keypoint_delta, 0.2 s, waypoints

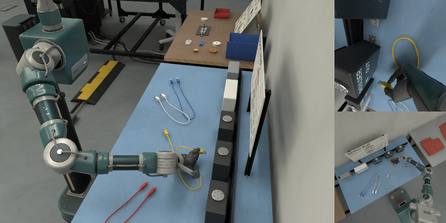R 94 789 715, 57 6 82, -1 100 -6, 1, tips 16 35 124, 16 58 125, 7 45 63, -10 43 56, -22 41 51. Base. Camera 845, -2 63 78, 100 3 0

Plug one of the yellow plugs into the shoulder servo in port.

R502502499504504498503495498t501509497i502490496m500500500r500500500l501499501 B500500500
